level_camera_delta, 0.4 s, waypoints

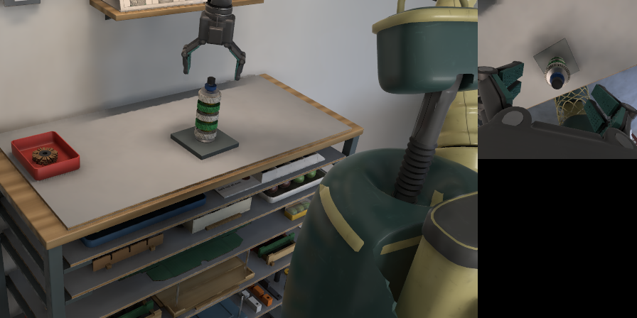R 3 548 1292, 0 100 0, 100 0 -3, 112. Camera 756, 7 52 85, 99 -12 0

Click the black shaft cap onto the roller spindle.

R505459500
